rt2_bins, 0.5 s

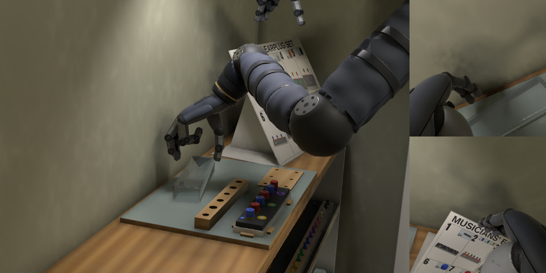R 551 46 344, 0 0 -100, 100 0 0, 96, tips 15 -12 123, 21 106 124, 4 106 125, -13 107 122, -28 104 102. L 537 327 81, -1 0 -100, -83 -56 1, 67, tips 15 -6 124, 24 -89 126, 6 -87 125, -10 -41 66, -21 -39 59. Camera -274 1198 446, 65 -71 -27, -74 -68 3

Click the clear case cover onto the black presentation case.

0 128 128 128 128 128 128 0 128 128 128 128 128 128 128 128 128 128 128 128 128 128 128 134 127 119 128 128 128 75 128 128 128 128 129 128 128 128 128 128 128 128 127 128 128
